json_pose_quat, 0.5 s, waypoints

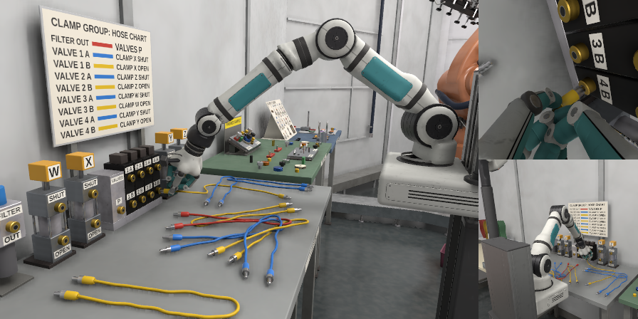R 755 241 55, 49 4 -87, 36 -92 15, 10, tips 0 -7 145, -20 7 93, 12 17 147, -6 10 148, 12 4 124. Base. Camera 123 1132 393, 40 -89 -22, -91 -42 1
{"arm": {"position": [0.755, 0.241, 0.055], "rotation": [0.029, 0.947, 0.196, 0.251], "gripper": 0.010, "thumb": [0.000, -0.007, 0.145], "index": [-0.020, 0.007, 0.093], "middle": [0.012, 0.017, 0.147], "ring": [-0.006, 0.010, 0.148], "little": [0.012, 0.004, 0.124]}, "base": [0.000, 0.000, 0.000]}

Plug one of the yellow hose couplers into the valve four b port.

{"arm": {"position": [0.763, 0.241, 0.058], "rotation": [0.028, 0.947, 0.195, 0.256], "gripper": 0.000, "thumb": [0.000, -0.007, 0.144], "index": [-0.020, 0.007, 0.094], "middle": [0.012, 0.016, 0.146], "ring": [0.002, -0.005, 0.139], "little": [0.013, 0.004, 0.124]}}
